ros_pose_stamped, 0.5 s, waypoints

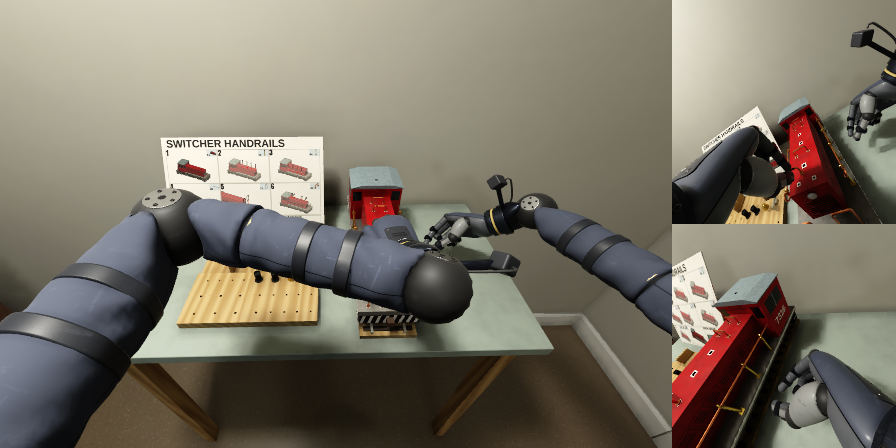R 615 -241 889, -30 75 -59, 95 14 -29, 4, tips 15 32 125, 16 60 125, 6 43 74, -10 40 66, -21 39 59. L 487 -109 997, 40 1 -92, -91 -13 -40, 0, tips 15 -41 124, 16 -54 125, 6 -44 66, -10 -42 59, -22 -41 53. Base. Camera 135 -3 1374, 76 -2 -65, -2 -100 0
right_pose: {position: {x: 0.6148, y: -0.2408, z: 0.8885}, orientation: {x: -0.628, y: -0.633, z: -0.181, w: 0.414}}
right_gripper: {position: 0.0044}
right_thumb: {thumb_x: 0.0154, thumb_y: 0.0325, thumb_z: 0.1249}
right_index: {index_x: 0.0158, index_y: 0.0604, index_z: 0.1254}
right_middle: {middle_x: 0.0065, middle_y: 0.0433, middle_z: 0.0742}
right_ring: {ring_x: -0.0096, ring_y: 0.0398, ring_z: 0.0664}
right_little: {little_x: -0.0210, little_y: 0.0394, little_z: 0.0594}
left_pose: {position: {x: 0.4872, y: -0.1089, z: 0.9972}, orientation: {x: -0.735, y: 0.646, z: -0.152, w: 0.138}}
left_gripper: {position: 0.0000}
left_thumb: {thumb_x: 0.0147, thumb_y: -0.0405, thumb_z: 0.1244}
left_index: {index_x: 0.0163, index_y: -0.0543, index_z: 0.1251}
left_middle: {middle_x: 0.0062, middle_y: -0.0438, middle_z: 0.0664}
left_ring: {ring_x: -0.0103, ring_y: -0.0416, ring_z: 0.0589}
left_little: {little_x: -0.0216, little_y: -0.0405, little_z: 0.0533}
base: {forward: 0.0000, left: 0.0000, turn_left: 0.000}

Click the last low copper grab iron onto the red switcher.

right_pose: {position: {x: 0.6147, y: -0.2400, z: 0.8877}, orientation: {x: -0.629, y: -0.635, z: -0.181, w: 0.412}}
right_gripper: {position: 0.0050}
right_thumb: {thumb_x: 0.0155, thumb_y: 0.0322, thumb_z: 0.1241}
right_index: {index_x: 0.0153, index_y: 0.0600, index_z: 0.1253}
right_middle: {middle_x: 0.0064, middle_y: 0.0435, middle_z: 0.0737}
right_ring: {ring_x: -0.0096, ring_y: 0.0397, ring_z: 0.0665}
right_little: {little_x: -0.0208, little_y: 0.0394, little_z: 0.0595}
left_pose: {position: {x: 0.4926, y: -0.1176, z: 0.9836}, orientation: {x: -0.737, y: 0.643, z: -0.153, w: 0.137}}
left_thumb: {thumb_x: 0.0160, thumb_y: -0.0468, thumb_z: 0.1222}
left_index: {index_x: 0.0170, index_y: -0.0489, index_z: 0.1234}
left_middle: {middle_x: 0.0061, middle_y: -0.0437, middle_z: 0.0661}
left_ring: {ring_x: -0.0096, ring_y: -0.0411, ring_z: 0.0596}
left_little: {little_x: -0.0209, little_y: -0.0404, little_z: 0.0541}
